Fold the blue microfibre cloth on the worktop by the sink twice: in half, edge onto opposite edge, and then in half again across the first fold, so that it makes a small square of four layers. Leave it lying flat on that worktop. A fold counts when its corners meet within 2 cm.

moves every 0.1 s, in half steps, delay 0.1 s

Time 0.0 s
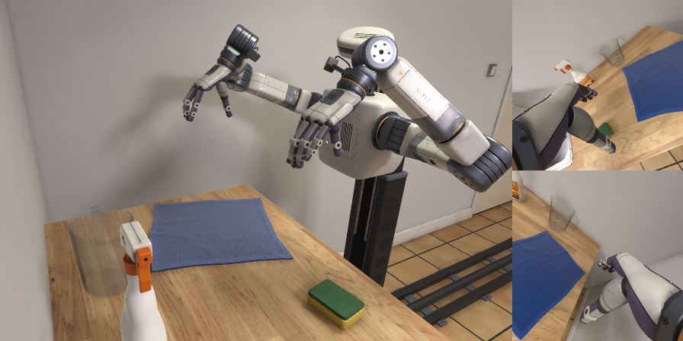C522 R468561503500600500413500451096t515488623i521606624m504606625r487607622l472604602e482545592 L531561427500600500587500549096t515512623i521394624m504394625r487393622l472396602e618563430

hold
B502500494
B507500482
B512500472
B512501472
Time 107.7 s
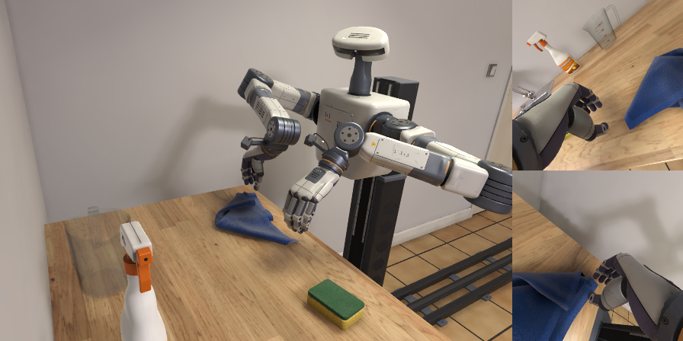C522 R499613502498600503450496587029t515525624i521569625m504568625r487569622l472571609e501550556 L528607439494600496580507560033t515477625i521429625m504429625r487429622l473428609e629576429

R500548497506508502500
R498546499
R498534499503500503500
R500522500503500503500
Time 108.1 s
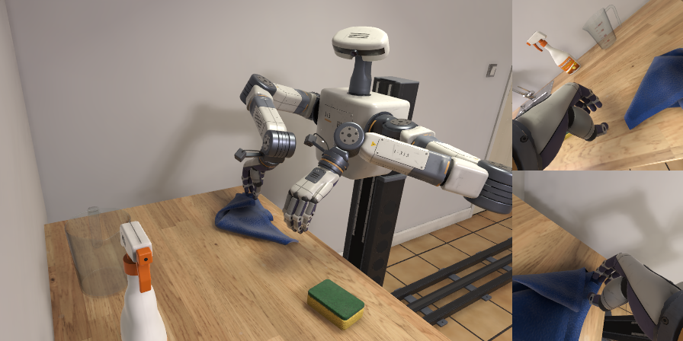C522 R499620502497600506455493589029t515525624i521569625m504568625r487569622l472571609e502554553 L528607439494600496580507560033t515477625i521429625m504429625r487429622l473428609e629576429

R502518501
R500510500
hold
R500502500t500501500
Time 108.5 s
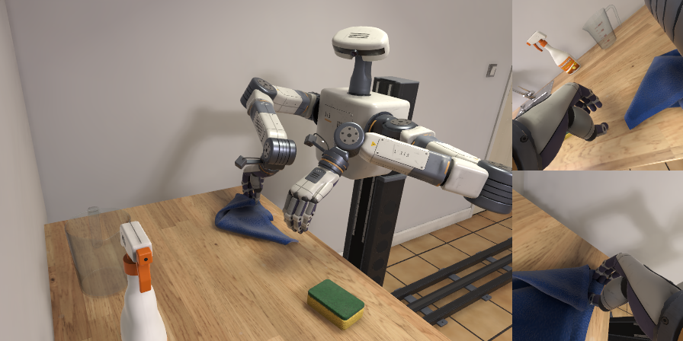C522 R499623502496600508456491589029t515525624i521569625m504568625r487569622l472571609e502556552 L528607439494600496580507560033t515477625i521429625m504429625r487429622l473428609e629576429

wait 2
R501504498t500505500i500496500m500495500r500494500l500495500
R502506494
R503506493i500495500m500495500r500494500l500495500
R503504493t500504500i500495500m500495500r500494500l501495500
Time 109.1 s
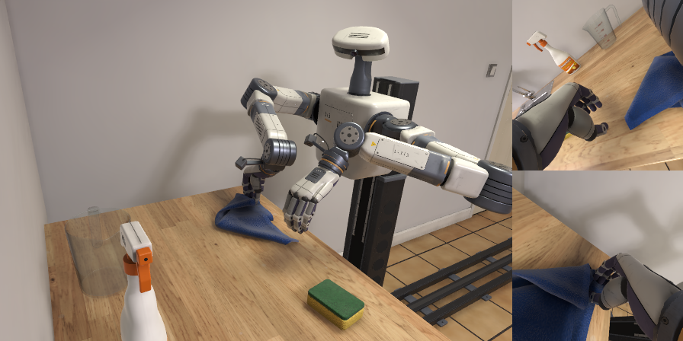C522 R500624501496600508456491589020t515529624i521565625m504564625r487563622l472566609e503556552 L528607439494600496580507560033t515477625i521429625m504429625r487429622l473428609e629576429

R502504494t500503500i500495500m500495500r500494500l501495500
R502504494t500503500i500495500m500495500r500494500l500495500
R502502494t500503500i500495500m500495500r500494500l500495500
R503502493t500503500i500494500m500495500r500494500l500495500
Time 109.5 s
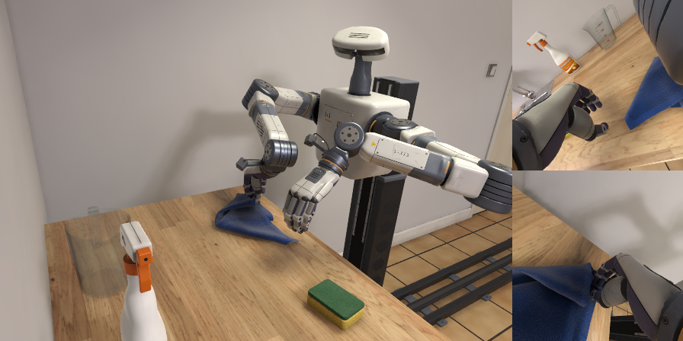C522 R500624500496600508456491589010t515534624i521560626m504558626r487556622l472560609e504557551 L528607439494600496580507560033t515477625i521429625m504429625r487429622l473428609e629576429

R503502493t500503501i500494500m500494500r500494499l500495500
R503502493t500503500i500493499m500494499r500494499l500495500
Rt500504500i500493499m500493499r500495500l500495500
R503502497t499505500i500493499m500493499l500495500
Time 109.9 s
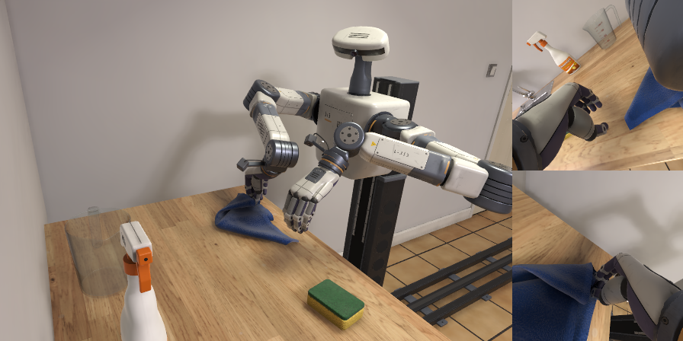C522 R501624499496600508456491589003t516536625i521555626m504554626r487549622l472554609e505557550 L528607439494600496580507560033t515477625i521429625m504429625r487429622l473428609e629576429

Rt499506500i500493499m500493499l500495500
R501502498t500505498i499495498m500496498
Rt500514496i499490497m501493497
Rt501520493i498487495m501491496
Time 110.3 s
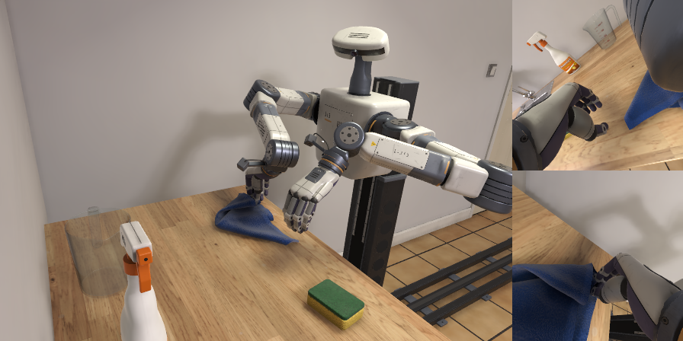C522 R501623499496600508456491589002t516536625i522553626m503552627r487547622l472549609e505557550 L528607439494600496580507560033t515477625i521429625m504429625r487429622l473428609e629576429

Rt501523492i498485495m501490496
hold
R500500500500496500500
R502496501498490499500e491500508
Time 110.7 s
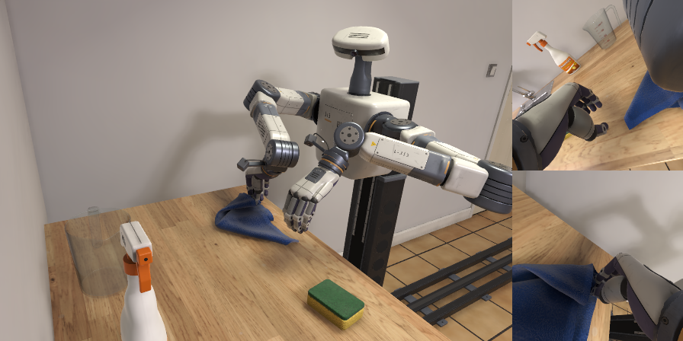C522 R501623499496600508455491589001t515536626i520552626m503552627r487547622l472549609e505557550 L528607439494600496580507560033t515477625i521429625m504429625r487429622l473428609e629576429

R503490503497482497500e482502516
R503486503497476495500e477502522
R502480504495470496500e474498526
R502476504494466495500e473496527
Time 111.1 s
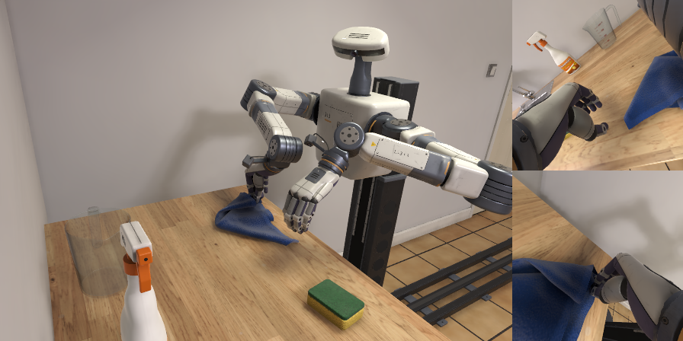C522 R501620499497600504440495580001t515536626i520552626m503551627r487547622l472549609e501557553 L528607439494600496580507560033t515477625i521429625m504429625r487429622l473428609e629576429

R502476504494466495500e472496531
R502478504494470495500e479490527
R502484501497478497500e488490518
R502488501498484499500
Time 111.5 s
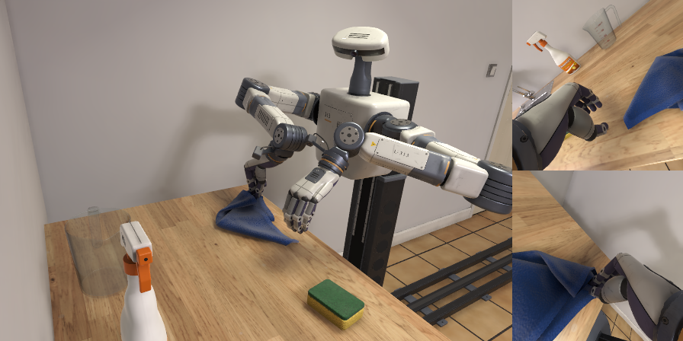C522 R502617500500600501427499568001t516536626i520552626m503550627r487547622l472549609e497555558 L528607439494600496580507560033t515477625i521429625m504429625r487429622l473428609e629576429

R502494501498490499500
hold
hold
hold
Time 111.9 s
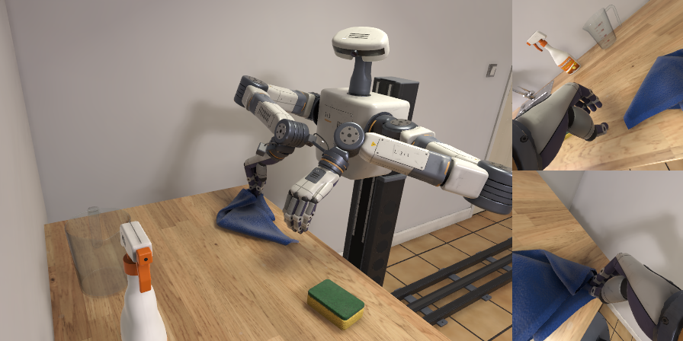C522 R502616500500600500424500565001t516536626i520552626m503550627r487547622l472549609e496555560 L528607439494600496580507560033t515477625i521429625m504429625r487429622l473428609e629576429

hold
R501504498502506501500
R500508497502514501500
R500514497503522503500
R498518499503528503500e513510480
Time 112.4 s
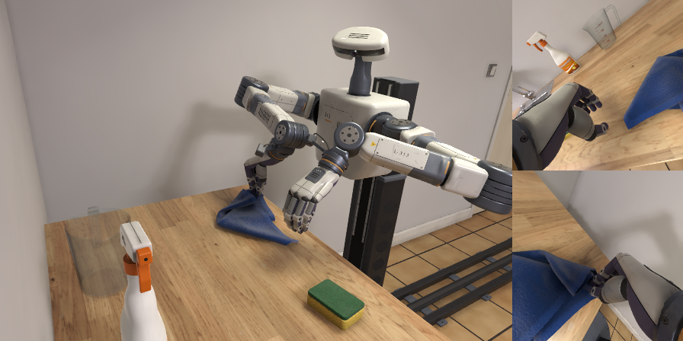C522 R502617499499600501428499569001t516536626i520552626m503550627r487547622l472549609e497556558 L528607439494600496580507560033t515477625i521429625m504429625r487429622l473428609e629576429

R498522499505534504500e521506473
R498524499505536504500e524502473
R500522497505534504500e524506473
R500518497503530503500e519506479
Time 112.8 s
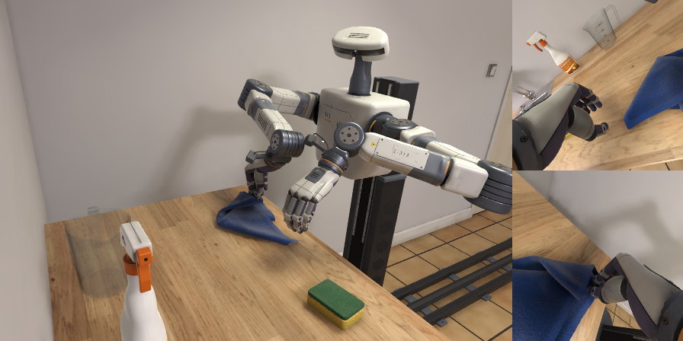C522 R502622499497600504447495585001t515536626i520552626m503551627r487547622l472549609e501557553 L528607439494600496580507560033t515477625i521429625m504429625r487429622l473428609e629576429

R498514499503524503500e515506484
R498512499502518501500t502523492e512504489
R499508502t501516495i500493498m501498497r500505500l499505501
R497506503t500502498i501508501m501510500r499515501l499512501
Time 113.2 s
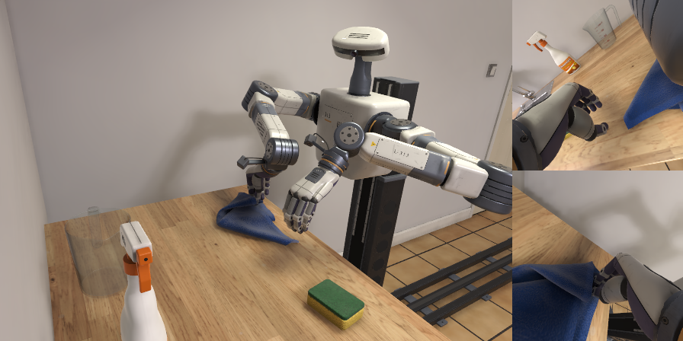C522 R501623499497600506459493591001t515536626i520552626m503551627r487547622l472549609e504558551 L528607439494600496580507560033t515477625i521429625m504429625r487429622l473428609e629576429

R498506506t500492499i501513500m501510497r500517500l500517500
R497504507t500490499i500514499m500515499r501511500
R497504507t500488499i500516498m500511499r501508499l501507499
R497502507t500490500i500510498m500506501l501505499
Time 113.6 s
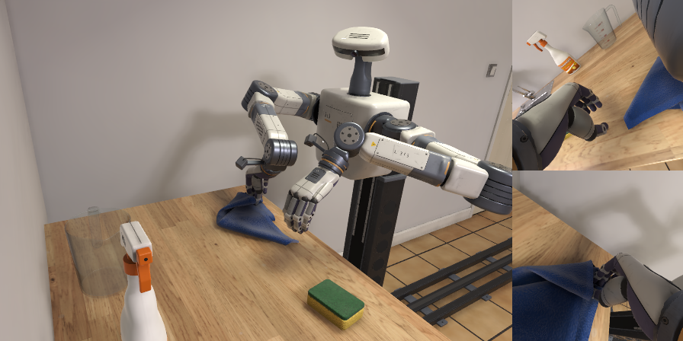C522 R501624500497600506459493591022t515530624i521566625m504566625r488564622l472566609e503558552 L528607439494600496580507560033t515477625i521429625m504429625r487429622l473428609e629576429

R498502506t500492500i500503500m500501500
R496500505t500494500i500498500l500503500
R497502503t500502500i500499500r500497500l500498500
R497502503t501511499i500498499m500498499
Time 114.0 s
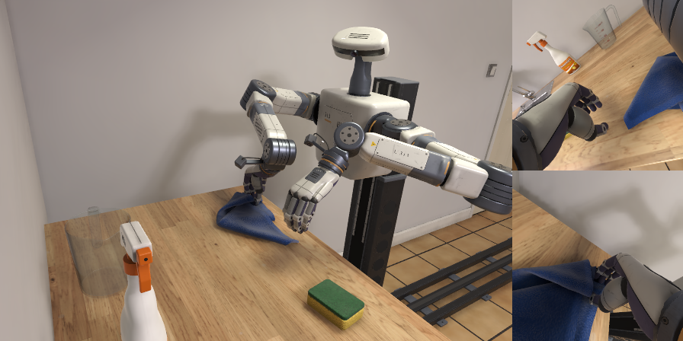C522 R500624501497600506459493591029t515524623i521569625m504567625r488567621l473570609e502557553 L528607439494600496580507560033t515477625i521429625m504429625r487429622l473428609e629576429

Rt502517497i500495499m500496499
Rt501516497i500494499
Rm500497499r500499500l500499500
Rt500502500i500499500m500498500r500498500l500497500
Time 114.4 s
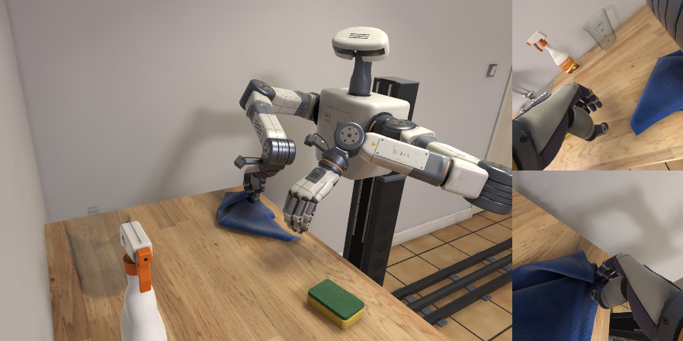C522 R500624502497600506459493591009t516540621i521564624m504564624r488564621l473567609e501557553 L528607439494600496580507560033t515477625i521429625m504429625r487429622l473428609e629576429

Rt500497501r500497500
Rt499495502i500501501l500497500
Rt499495502i500502501r500498500
Rt499496502
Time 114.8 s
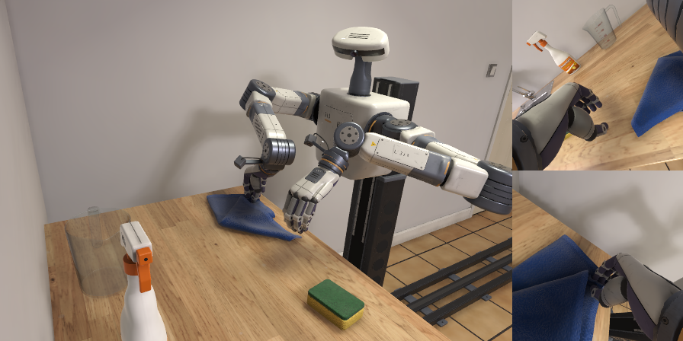C522 R500624502497600506459493591012t516537623i521565625m504562624r488560621l472562609e501557553 L528607439494600496580507560033t515477625i521429625m504429625r487429622l473428609e629576429

Rr500498500l500498500
Rt500497501m500500501
R500500500t500501500i500498500m500499501
Rt501506498i500495499m500497500
Rt501512496i500492498m500495498r500499500l500499500
R500500500t501512496i500493498
Rm500496499r500499500l500499500
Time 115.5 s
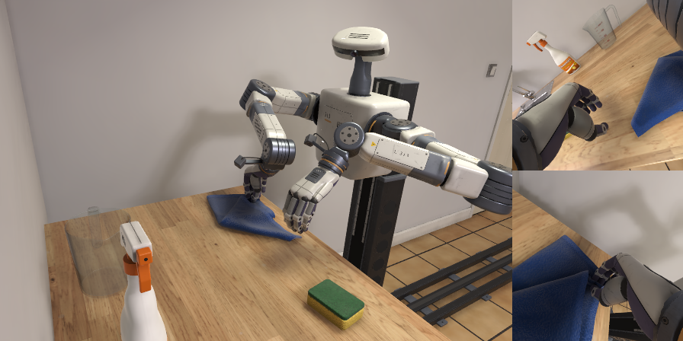C522 R500624502497600506458493591003t516542622i521561624m504560624r488559621l472561609e501557553 L528607439494600496580507560033t515477625i521429625m504429625r487429622l473428609e629576429

R500498500r500499500l500499500
R500496500i499495498
R501496498t500508497r500499500l500499500
R501496498i500494499r500499500l500499500
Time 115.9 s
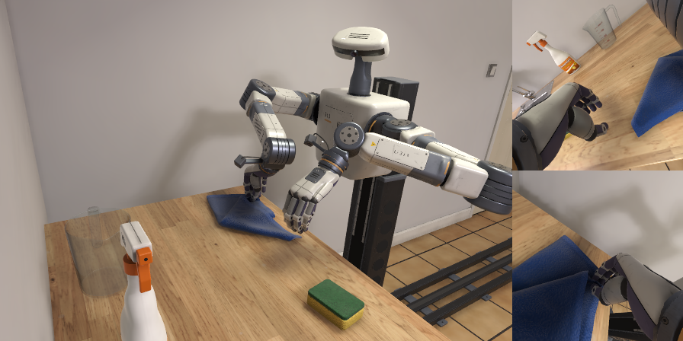C522 R500623502497600506459493591002t516543622i520561624m504559625r488558621l472560609e501557553 L528607439494600496580507560033t515477625i521429625m504429625r487429622l473428609e629576429

hold
R501498498m500497499
Rt501509497m500496499r500499500l500499500
Ri499494498
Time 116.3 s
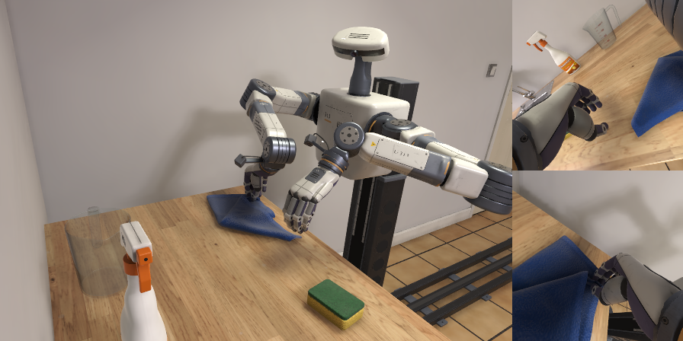C522 R501623501497600506459493591002t516543622i521560625m504558625r488557621l472558609e502557553 L528607439494600496580507560033t515477625i521429625m504429625r487429622l473428609e629576429

Rr500499500l500499500
Rt501510497i499493498m501496499r500499500l500499500
Rt501510496i500493498
Rm501495498r500499500l500499500
Rt501510496i500492498r500499500l500499500
R500498500500498500500
R500496500500492500500
R500492500498484499500r500499500e491498508
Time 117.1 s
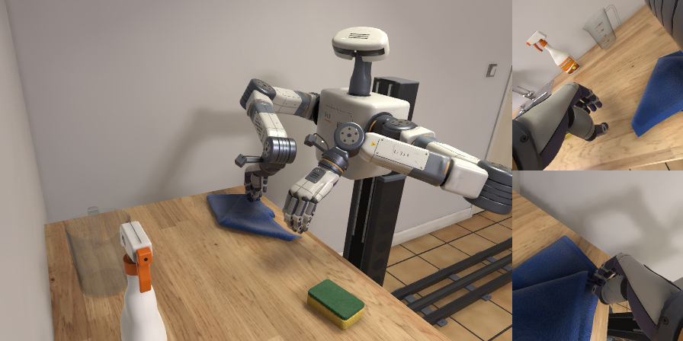C522 R501622501497600506457493590001t516543622i521560625m504558625r488555621l472557609e502556553 L528607439494600496580507560033t515477625i521429625m504429625r487429622l473428609e629576429

R502490501497476497500m500495498l500499500e486500512
R502486501497470497500e481504518
R502484501497466497500t500511496e481500521
R502482501497464497500e480500522
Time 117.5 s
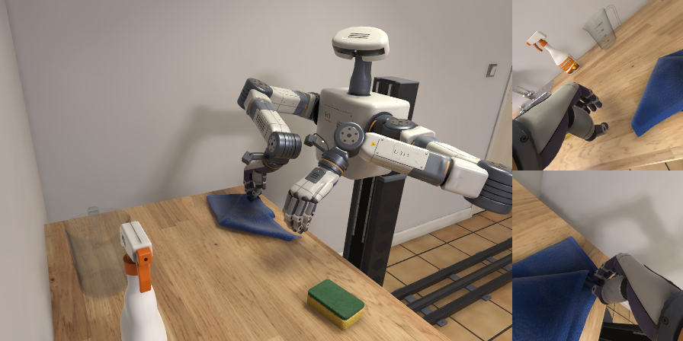C522 R501620501498600504441496581001t517543622i521560625m504557625r488554621l472556609e498557556 L528607439494600496580507560033t515477625i521429625m504429625r487429622l473428609e629576429

R503484500495462496500e481492523
R502486501495466496500i500491497m500495498e484488523
R502486501497470497500
R502488501498476499500
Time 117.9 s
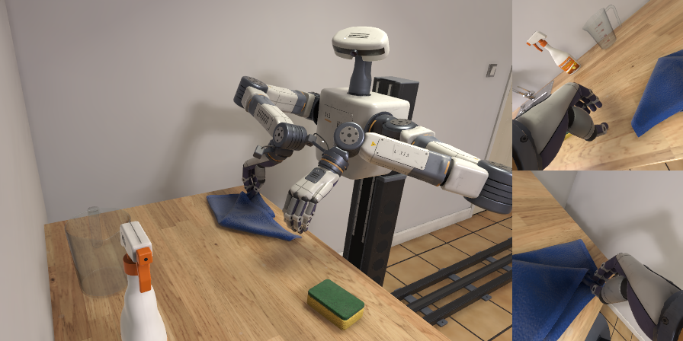C522 R501617502499600501422499563001t517543623i521560625m504557625r488554621l472556609e495555561 L528607439494600496580507560033t515477625i521429625m504429625r487429622l473428609e629576429

R503492500498482499500r500499500
R500496500
R500498500
Rt500512495
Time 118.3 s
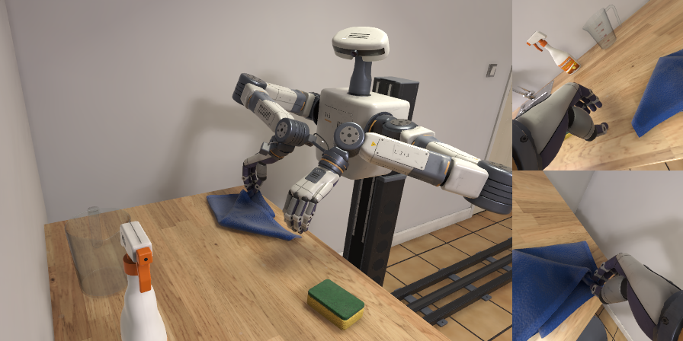C522 R501616501500600500419500558001t517543623i521560625m504557625r488553621l472556609e494553562 L528607439494600496580507560033t515477625i521429625m504429625r487429622l473428609e629576429

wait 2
R500500500500494500500 L501500508500498500500
R500500500500486500500 L499500517500494500500
R498500499502478501500 L496502530500492500500
R498500499500472503500 L496506540500490500500
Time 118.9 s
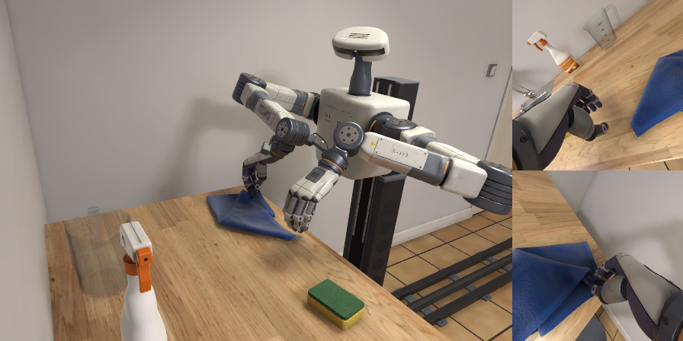C522 R501616501500600500415499552001t518543623i521560625m504557625r488553621l472556609e494552563 L528607442494600496578507563033t515477625i521429625m504429625r487429622l473428609e626576429

R498500499502468504500 L497514549499490502500
R498500499502464504500e487504516 L499522553499488502500
R500500497500468503500e483518515 L501538557497490503500e458506495
R501500498502474501500 L500552554496492505500
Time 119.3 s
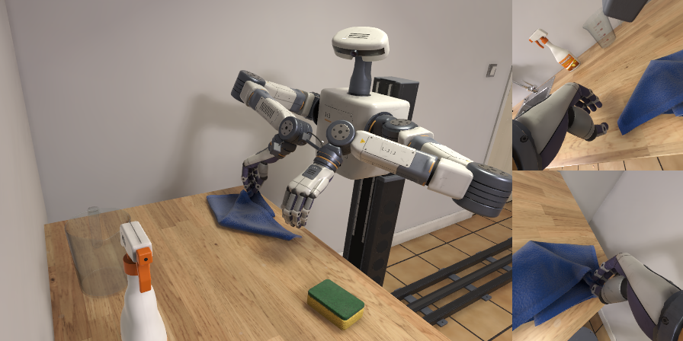C522 R501616501497600501406497534000t518543623i521560625m504556625r488553621l472556609e492553565 L528610450494600495573508568033t515477625i521429625m504429625r487429622l473428609e619578427

R500500500500484500500 L501558540495496503500
L504556524496498502500
L504540508
L500528503
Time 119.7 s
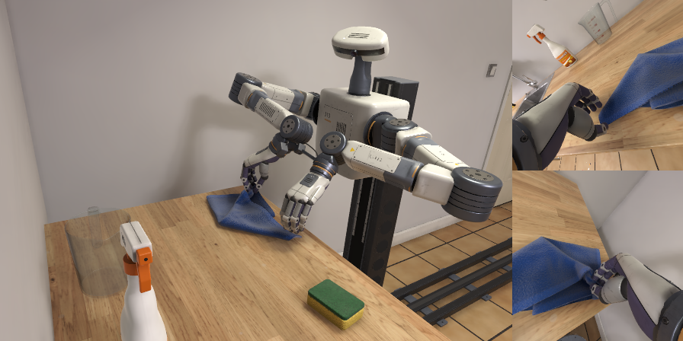C522 R501616501497600501403497525000t518543623i521560625m504556625r488553621l472556609e491553567 L528621457492599491571512569033t515477625i521429625m504429625r487429622l473428609e616581427

L500520500
L500518500
hold
hold
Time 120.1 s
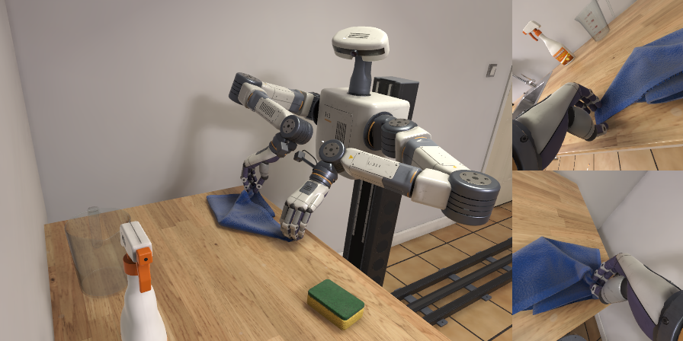C522 R501616501497600501403497525000t518543623i521560625m504556625r488553621l472556609e491553567 L528625457492599491571512569033t515477625i521429625m504429625r487429622l473428609e616582427

hold
L497504497t499495500i500504500m500504500r500506500l500504500
L497506495
L495506493t500494500i500504500m500504500r500506500l500505500
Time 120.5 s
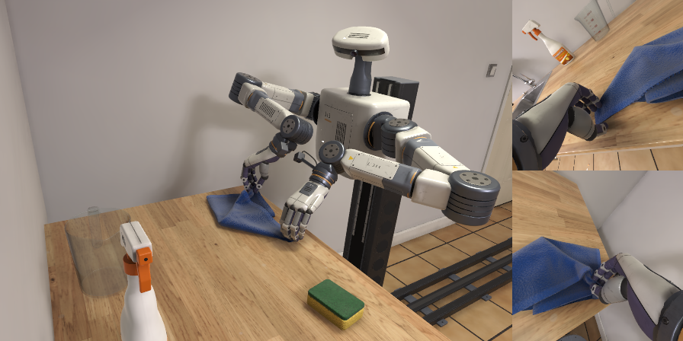C522 R501616501497600500403497525000t518543623i521560625m504556625r488553621l472556609e491553567 L528625457492599491571512569027t515474625i521432625m504433625r487434622l473431609e616582427

L495506493t500494499i500504500m500504500r500506500l500505500
L493506492t500494499i500504500m500504500r500506500l500505500
L493506492t500495500i500504500m500504500r500506500l500505500
L493504492i500504500m500504500r500506500l500505500
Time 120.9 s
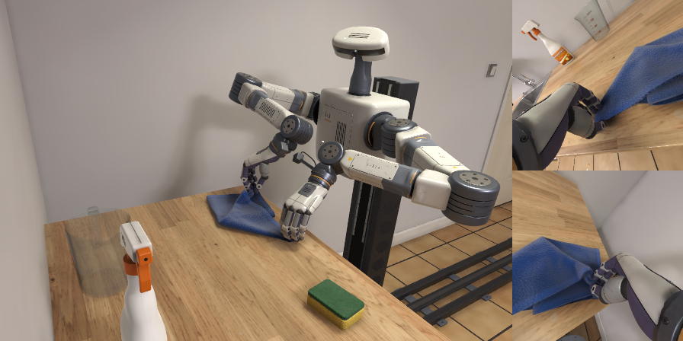C522 R501616501497600501403497525000t518543623i521560625m504556625r488553621l472556609e491553567 L527625456492599492571512569017t515469624i521438625m504438625r487441622l473437609e616582427

L494504495t500497500i500504500m500504500r500506500l500505500
L492504494t500495499i500504500m500504500r500506499l500505500
L495504493t500494499i500504500m500504500r500506499l500505500
L495502493t500495500i500504500m500504500r500506500l500505500
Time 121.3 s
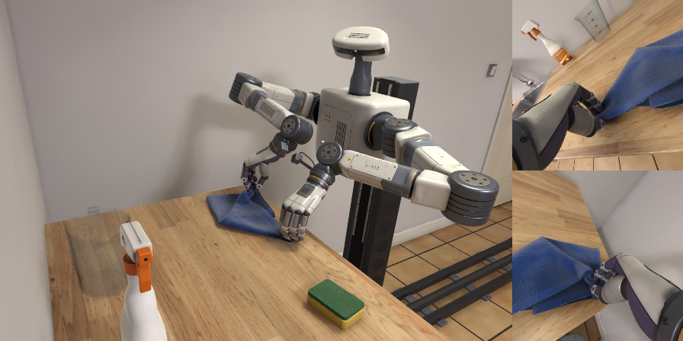C522 R501616501497600501403497525000t518543623i521560625m504556625r488553621l472556609e491553567 L526625455491599491571512569008t515466624i521442625m504443625r487449621l472443609e615582427

L497502495i500504500m500504500r500505500l500506500
Lt500495500i500504500m500504500l500506500
Lt500494499i500505500m500504500l500505500
L498502499t500493499i500505500m500505500
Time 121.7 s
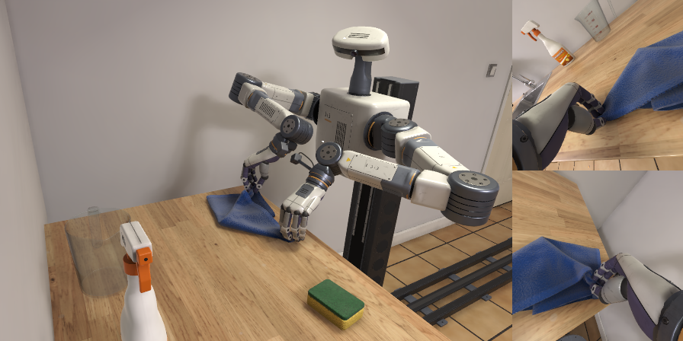C522 R501616501497600501403497525000t518543623i521560625m504556625r488553621l472556609e491553567 L525625455491599491571512569004t515465625i521445626m504446625r487453621l472450610e615582427

Lt500497499i500506499m500505500
Li500507498m500506499
Lt501494499i499503499m500502499
Lt501486496i499506498m500502498
L500500500t502480494i499509497m500503498
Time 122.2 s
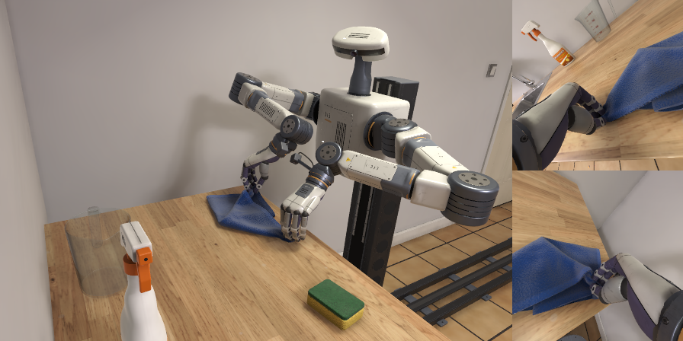C522 R501616501497600501403497525000t518543623i521560625m504556625r488553621l472556609e491553567 L525625454491599491571512569002t515465625i521448626m504448626r487453621l472451610e615582427

L497492497501502498500t502477492i499511496m500506497
L493478492503506497500
L489462488505510497500
L490452487505512497500i498512495m501506497
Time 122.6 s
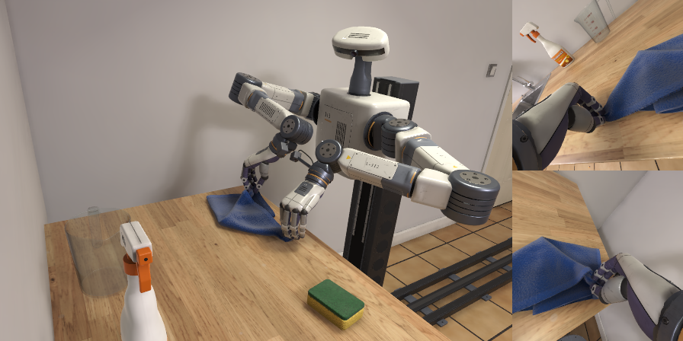C522 R501616501497600501403497525000t518543623i521560625m504556625r488553621l472556609e491553567 L524621453493600493574510567000t515462625i522448626m503448626r487453621l472451610e616581427

L492456488504510495500
L493468492503506497500
L494484495501504498500
hold
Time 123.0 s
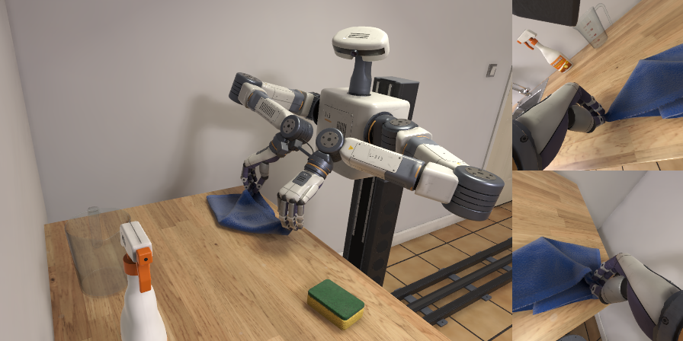C522 R501616501497600501403497525000t518543623i521560625m504556625r488553621l472556609e491553567 L523614452495600496577507563000t514462625i521447626m503448626r487453621l472451610e616579427

hold
hold
R499492502500496503500 L501492498500502500500
R496484502502490504500 L504484495499504502500
R493470502501482506500 L503470490497508503500
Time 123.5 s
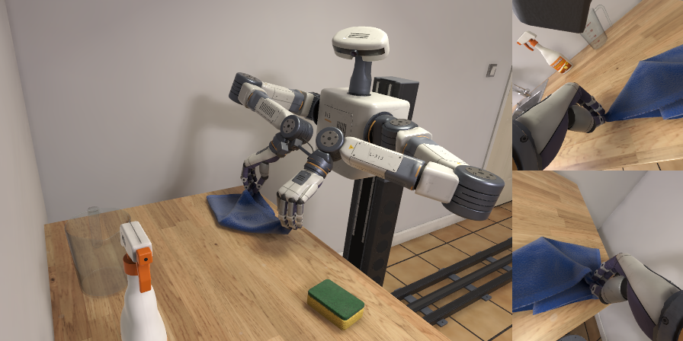C522 R501615501496600501403496523000t518543623i521560625m504556625r488553621l472556609e491552567 L523614451495600496578507562000t514462625i521447626m503448626r487453621l472451610e617578427

R492460501502478507500 L503460487497510503500
R489446501501474508500 L501446483496514505500
R487436500501472511500e505446529 L499438479495514506500
R485424496500470513500e514430534 L496424473495516509500
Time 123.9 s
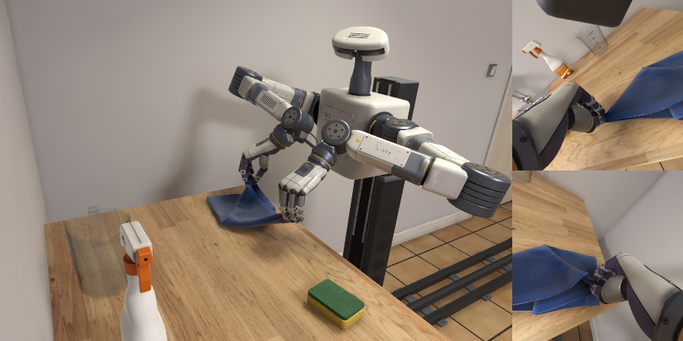C522 R499607501491600501401491508000t518543623i521560625m504556625r488553621l472556609e491545572 L523605449492599494582510556000t515462625i521447626m503448626r487453621l472451610e621576427

R485418493500470516500e516430534 L493416471494516511500
R485412490500472516500 L488410467494516513500
R486412489497476516500 L482412468494514513500
R486414486497480516500 L479414468494512513500
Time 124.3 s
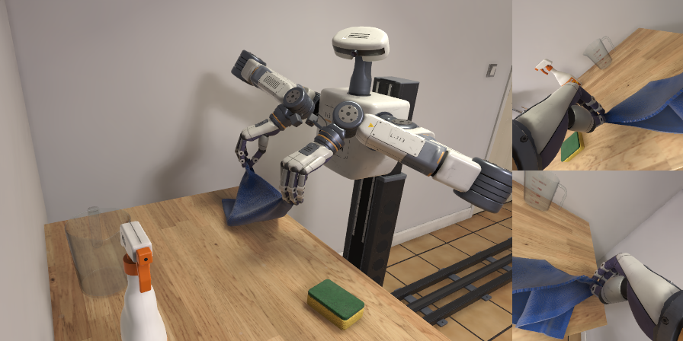C522 R495588499480598498403480488000t518543622i521560625m504556625r488553621l472556609e494533578 L521587442482598491587520546000t515462625i521447626m503448626r487453621l472451610e623573428

R484412485496482515500 L477412468492510514500e488486498
R484412485497484513500 L478412470493510515500e486484499
R484410487497486513500 L479412472493510515500e483482499
R484410487497488513500 L479410475494508513500
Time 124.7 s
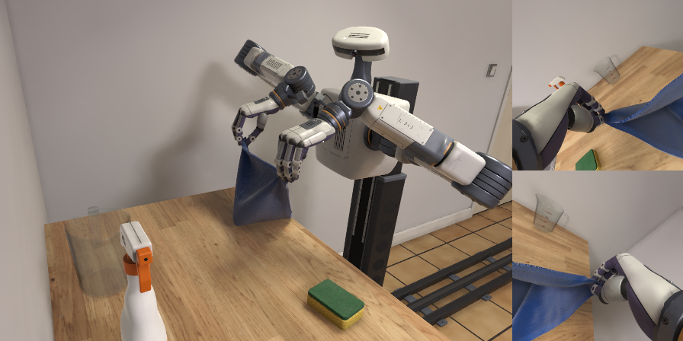C522 R492573497472596493407472478000t518543622i521560625m504556625r488553621l472556609e497526582 L516572437474596489587528539000t515461625i521447626m503448626r487453621l472451610e620570427

R484408487497488513500 L479412478496508512500
R484408487496490512500 L481410479496508512500
R486408489496490512500 L481414482496508512500
R488416490497492510500 L484420485494504511500
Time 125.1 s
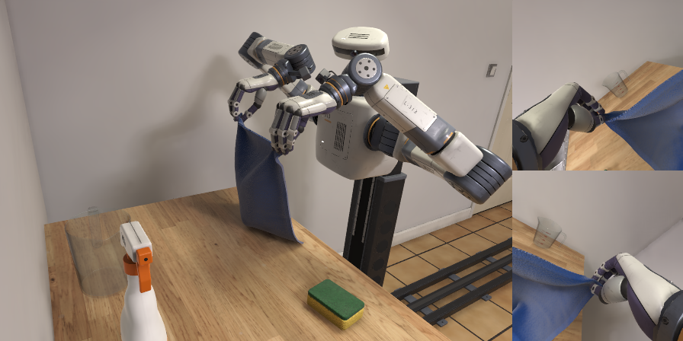C522 R489555494465593489411464472000t519543622i521560625m504556625r488553621l472556609e500521585 L512554432466593487587537533000t515461625i521447626m503448626r487453621l472451610e613567427

R489428491498494509500 L487432487497504507500
R491446492498498506500 L489448491498502506500
R494462495497498503500t498511496 L492464494499502504500
R497480497497500503500 L495480496
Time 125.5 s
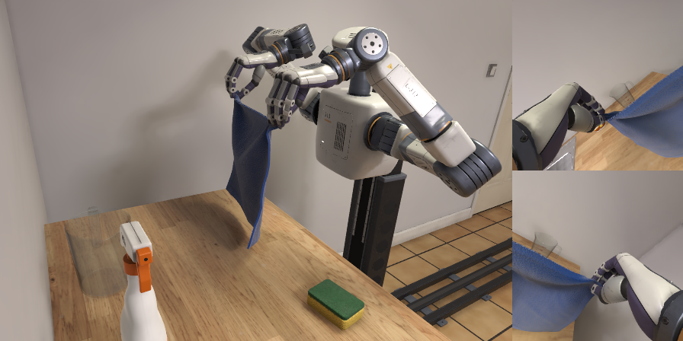C522 R487542492461591487414459470000t519543622i521560625m504556625r488553621l472556609e503517586 L510542430461591486586541530000t515461625i521447626m503448626r487453621l472451610e608564427

R498492499
hold
hold
Rl500499500
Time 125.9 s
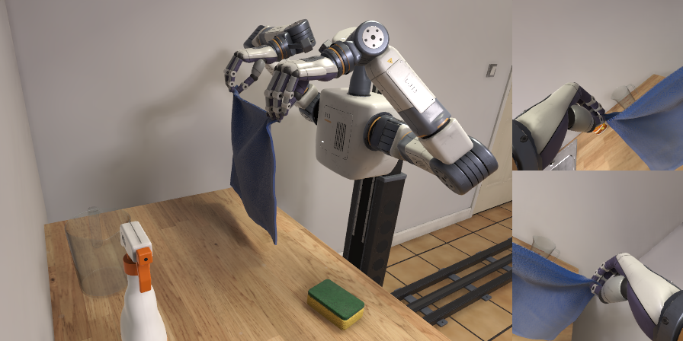C522 R487540492460591486414458470000t519544622i522561626m504556625r488553621l472556609e503517586 L509540430460591486586542530000t515461625i521447626m503448626r487453621l472451610e607563427

hold
hold
hold
hold
